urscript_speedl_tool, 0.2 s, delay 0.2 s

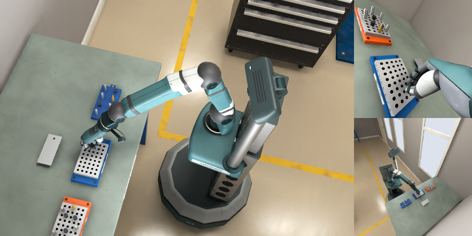R -187 1511 679, 0 100 0, -95 0 -30, 7, tips 15 35 124, 24 57 125, 6 58 125. Base. Camera 2451, 9 87 48, 99 -10 0

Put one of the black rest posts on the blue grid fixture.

speedl(in_tool([0.055, 0.042, 0.034, 0.03, 0.01, -0.07]), a=5)
rq_move(255)
set_thumb([0.000, 0.000, 0.000])
set_index([0.000, 0.000, 0.000])
set_middle([0.000, 0.000, 0.000])
set_base([0.000, 0.000, 0.00])
